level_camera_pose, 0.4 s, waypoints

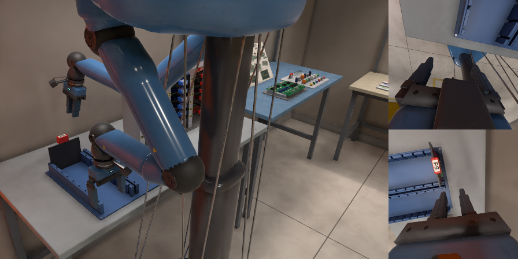R -488 569 1225, -18 98 -4, -76 -11 64, 31. L -244 668 808, 0 100 0, 65 0 76, 94. Base. Camera 792, 2 45 89, 100 -5 0
R378642556482598496424489564031 L439667452500600500565500576094 B500500500

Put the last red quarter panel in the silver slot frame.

R371655537499600500425500566031
